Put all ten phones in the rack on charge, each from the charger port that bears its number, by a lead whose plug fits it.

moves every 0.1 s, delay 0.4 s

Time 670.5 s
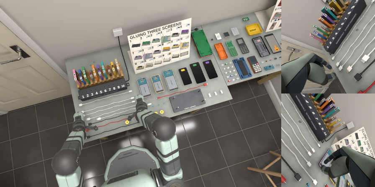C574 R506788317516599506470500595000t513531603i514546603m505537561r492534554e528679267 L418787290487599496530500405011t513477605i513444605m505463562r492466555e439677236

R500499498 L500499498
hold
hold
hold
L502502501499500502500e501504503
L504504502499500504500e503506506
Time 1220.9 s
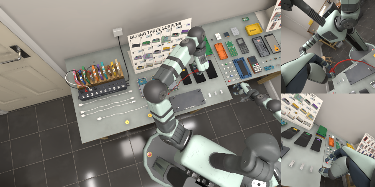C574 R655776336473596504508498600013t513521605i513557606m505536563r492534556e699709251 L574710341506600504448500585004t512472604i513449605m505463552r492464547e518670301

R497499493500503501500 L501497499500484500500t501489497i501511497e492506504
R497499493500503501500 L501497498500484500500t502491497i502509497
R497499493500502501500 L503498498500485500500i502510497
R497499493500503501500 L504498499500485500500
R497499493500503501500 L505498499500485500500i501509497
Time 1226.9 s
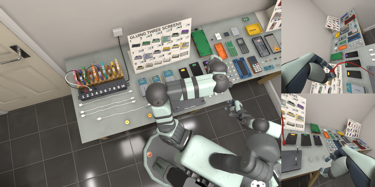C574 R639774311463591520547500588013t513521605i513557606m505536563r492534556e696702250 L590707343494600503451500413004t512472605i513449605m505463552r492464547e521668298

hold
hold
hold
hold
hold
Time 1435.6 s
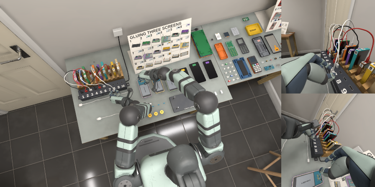C574 R510765344491598484414500552011t512522604i513555605m505537562r492534556e569678293 L465782334476559577596501529004t512473604i513449605m506462553r492464547e495699282

R493519514 L496508513
R494517512 L496507511
R496514508 L496505508
R497510505 L498503506e494509503
R499505502 L499501503
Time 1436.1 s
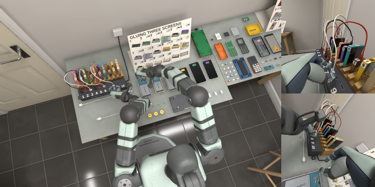C574 R505776353491598485414500552011t512522604i513555605m505537562r492534556e566690302 L464786343477559578596500528004t512473604i513449605m506462553r492464547e495705284

L499500500
hold
hold
hold
Li501508498
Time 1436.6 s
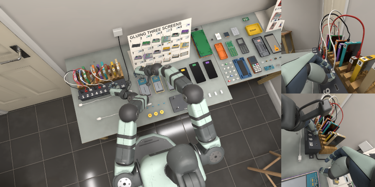C574 R503783358491598485414500552011t512522604i513555605m505537562r492534556e564697306 L463789348477559578596500528004t512473604i513449605m506462553r492464547e493710286

L499500499500499500500t501491498i501507499
L499501499500498500500t501492498
L499501499500497500500t501494498m500500501r500500501
L500500499500497500500
L500500499i501507498m500500502r500500502
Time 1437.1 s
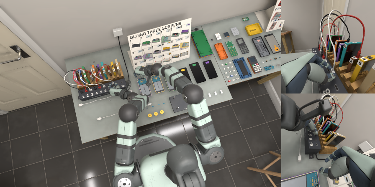C574 R503783358491599485414500552011t512522604i513555605m505537562r492534556e564697306 L462789348477559578596500529004t512472604i513449606m506462553r492464547e493710286

L500501499
Lt500494499
L500502498i501506498m500500501
L500502499
L500502499
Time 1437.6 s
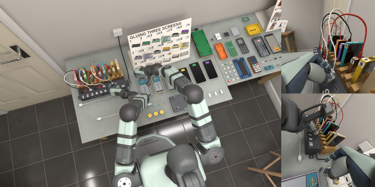C574 R503783358491598485414500552011t512522604i513555605m505537562r492534556e564697306 L462790348474559577595500532005t512473604i513449606m506462554r492464548e493711286

L500499499t500492498i501507498
hold
Lm500500499
hold
hold
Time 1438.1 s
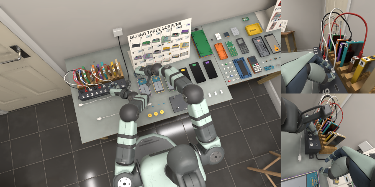C574 R504783357491599485414500552011t512522604i513555605m505537562r492534556e564697306 L462790348474559577595500532005t512473604i513449606m506462555r492464549e493712286

hold
L500500499t500493498
L500501499
L500502499r500500499
L500502499t500492497i501508497
L500502499t500490497i502510497m500500499
Lt500489496i502511496
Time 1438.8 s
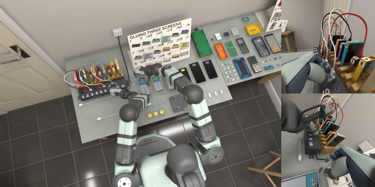C574 R503783358491599485414500552011t512522604i513555605m505537562r492534556e564697306 L462790348474559577595500532005t512473604i513449606m506462554r492464549e493712286

L500502499t500487496i502512496r500500499
Lt500486496i502514495
L500502499t500484495i502515494
Lm500500499
L500502499
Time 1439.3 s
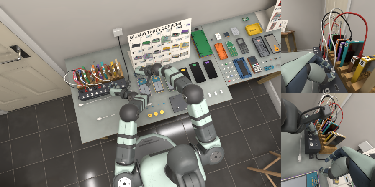C574 R503783358491599485414500552011t512522604i513555605m505537562r492534556e564697306 L462791348474559577595500532004t513473604i514449605m506462553r492464548e494712286

hold
hold
L500503499t501477491i504522490m500500501
Lt502471486i505528485
L501504499
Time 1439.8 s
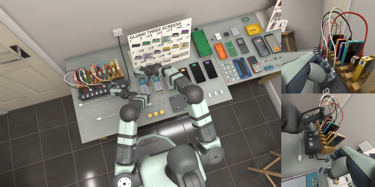C574 R504783357491599485414500552011t512522604i513555605m505537562r492534556e564697306 L462791348474558577595500532004t513473604i514450605m506462553r492464547e494712286

L501504499i506528485
L500504499m500500499
L500504499
L500505499
hold
hold
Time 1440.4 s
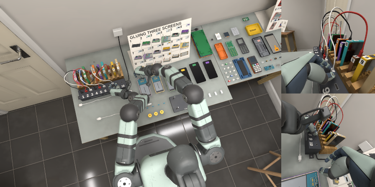C574 R504783357491599485414500552011t512522604i513555605m505537562r492534556e564697306 L462791348474558577595501532003t513472604i513450605m506463553r492464547e494713287

hold
L501505499
hold
hold
hold
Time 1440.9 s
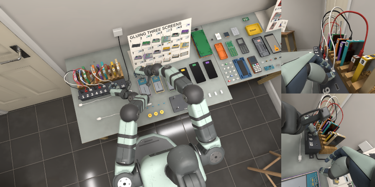C574 R504783357491599485414500552011t512522604i513555605m505537562r492534556e564697306 L462791348474558577595501532003t513471604i513450605m506463552r492464547e494713287

L500505500t502468483i507533480
L500506500t502467482i507534479
L501507499
L501507499
hold
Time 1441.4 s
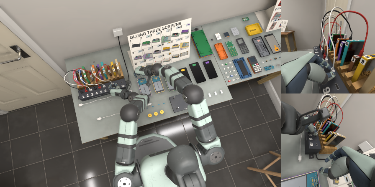C574 R504783357491599485414500552011t512522604i513555605m505537562r492534556e564697306 L462792348474558577595501532003t514471604i513450605m506463552r492464547e494713287

L500506500
L500506500
L501506499
L501506499
hold
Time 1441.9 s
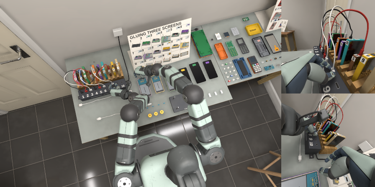C574 R504783357491599485414500552011t512522604i513555605m505537562r492534556e564697306 L462792348474558577595501532002t514471604i514450605m506463552r492464547e494714287

L500507500
hold
L500508499
hold
hold
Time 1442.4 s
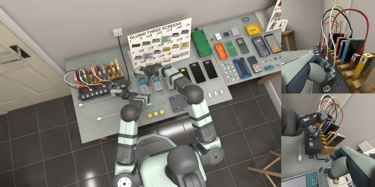C574 R504783357491599485414500552011t512522604i513555605m505537562r492534556e564697306 L462793348473558577595501532002t514471604i514450605m506463552r492464547e494715287

hold
hold
L500508499
hold
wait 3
L499501499499500499500
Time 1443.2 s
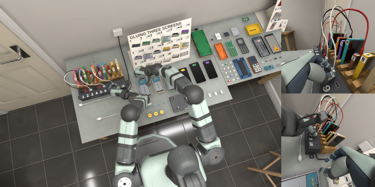C574 R504783357491599485414500552011t512522604i513555605m505537562r492534556e564697306 L462793348473558577595501532002t514471604i514450605m506463552r492464547e494715287

L500502499t500474488i504527486
L500502499t500491497i501510497
L500501499t501500500i500499500
Lt501500500
Lt501500500
Lt500500499i500500499
Lt500502500i500499500
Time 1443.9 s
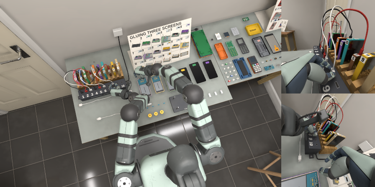C574 R504783358491598485414500552011t512522604i513555605m505537562r492534556e564697306 L462793348473558577595501532003t513472604i514449605m506463552r492464547e494714287

Li500498500
Lt500501500
Lm500500502r500501501
Lt499500500i499500500m500501505r500501504
R501499498 L500499498m499500506r500501504
R503496497 L502496494m499500505r500501505
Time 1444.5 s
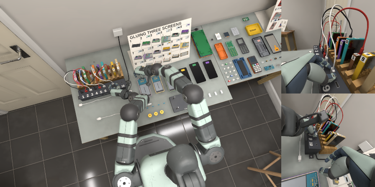C574 R503783358491599485414500552011t512522604i513555605m505537562r492534556e564697306 L462793348474559577595500532008t514475604i514446605m506463552r492464547e494714287

R506492496 L504492489m500500502r500501505
R510489494500503500500 L505488484499502501500m500500502
R513488492500506500500 L505485482498504501500t500501500m500500502
R517489490501510500500 L505484481496506502500
R519490489501513499500 L504484482495507503500m500500502
R516493489501512499500 L503488485494509503500
